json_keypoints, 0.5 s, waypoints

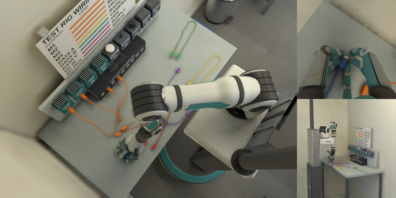R 321 426 876, 15 74 -65, 89 -39 -23, 34, tips 0 -26 145, 23 -7 145, 15 20 145, -11 21 145, -22 -12 144. Base. Camera 192 420 2126, 16 -24 -96, -79 -61 2
{"arm": {"points": [302.9, 336.8, 954.4, 296.9, 436.1, 882.1, 344.8, 415.4, 869.6], "thumb": [0.0, -25.8, 145.4], "index": [23.3, -7.3, 145.0], "middle": [14.5, 20.2, 145.0], "ring": [-10.7, 21.4, 144.8], "little": [-21.6, -11.8, 143.9]}, "base": [0.0, 0.0, 0.000]}

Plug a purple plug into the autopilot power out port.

{"arm": {"points": [301.7, 335.9, 953.3, 284.9, 439.6, 883.6, 354.0, 409.8, 865.6], "thumb": [0.0, -34.3, 146.3], "index": [32.0, -10.5, 146.8], "middle": [19.5, 27.7, 146.3], "ring": [-27.4, 33.0, 147.7], "little": [-44.1, -11.0, 147.6]}, "base": [0.1, 0.0, 0.000]}
